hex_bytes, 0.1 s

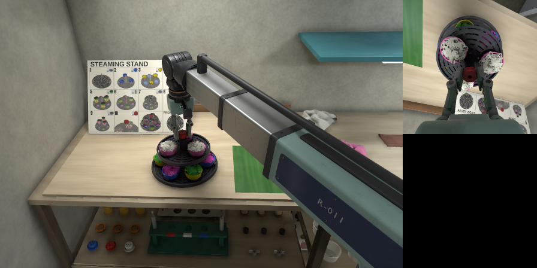R -74 508 786, 0 100 0, -95 0 -32, 29. Base. Camera 1456, -1 55 84, 100 3 0

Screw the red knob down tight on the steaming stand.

8018017F58027FEAD2D86800800800
